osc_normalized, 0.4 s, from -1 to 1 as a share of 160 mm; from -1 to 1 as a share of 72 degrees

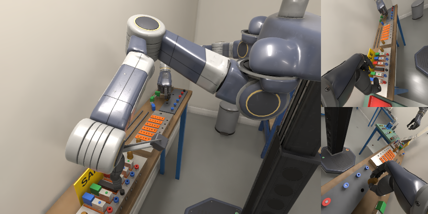R 461 -254 62, 0 0 -100, -33 94 0, 14, tips 16 31 124, 24 59 125, 6 60 126, -10 42 56, -22 41 51. L 369 396 177, 0 0 -100, -58 82 0, 18, tips 17 -23 106, 17 -70 107, 6 -44 74, -10 -40 66, -21 -39 60. Base. Camera 156 661 581, 30 -80 -52, -93 -36 2

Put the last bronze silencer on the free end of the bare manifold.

[-0.030, 0.549, 0.008, -0.002, 0.001, 0.111, 0.99, 0.000, 0.000, 0.000, 0.000, 0.000, 0.000, 0.000, 0.000, 0.000, 0.000, 0.000, 0.000, 0.000, 0.000, 0.000, 0.000, 0.002, -0.001, 0.000, 0.000, 0.000, 0.61, 0.000, 0.000, 0.000, 0.000, 0.000, 0.000, 0.000, 0.000, 0.000, 0.000, 0.000, 0.000, 0.000, 0.000, 0.000, 0.000, 0.000, 0.000]
